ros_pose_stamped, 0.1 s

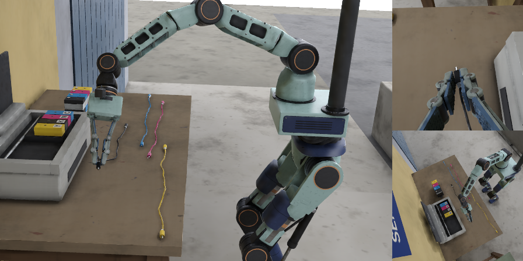R 636 390 104, 1 62 -79, 97 18 16, 11. Base. Camera 370 1741 737, 0 -93 -37, -100 -1 4
pose: {position: {x: 0.6363, y: 0.3897, z: 0.1039}, orientation: {x: -0.583, y: -0.743, z: -0.261, w: 0.198}}
gripper: {position: 0.0106}
base: {forward: 0.0000, left: 0.0000, turn_left: 0.000}

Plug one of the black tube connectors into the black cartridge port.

pose: {position: {x: 0.6413, y: 0.3769, z: 0.1234}, orientation: {x: -0.551, y: -0.783, z: -0.243, w: 0.153}}
gripper: {position: 0.0000}
base: {forward: -0.0002, left: -0.0003, turn_left: 0.000}
